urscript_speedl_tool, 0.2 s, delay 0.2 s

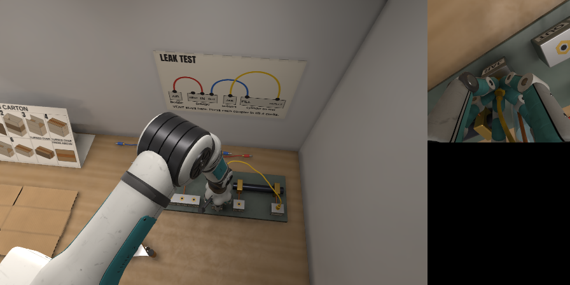R 17 982 332, 0 100 0, 5 0 100, 11, tips 0 -13 146, 13 -4 146, 8 11 146, -8 10 145, -12 -4 145. Base. Camera 1069, 0 85 53, 100 0 0

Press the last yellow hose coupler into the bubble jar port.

speedl(in_tool([-0.001, -0.004, -0.023, 0.00, 0.00, 0.00]), a=5)
rq_move(233)
set_thumb([0.000, -0.005, 0.002])
set_index([0.000, 0.000, 0.000])
set_middle([0.000, 0.000, 0.000])
set_ring([0.000, 0.000, 0.000])
set_little([0.000, 0.000, 0.000])
set_base([0.000, 0.000, 0.00])
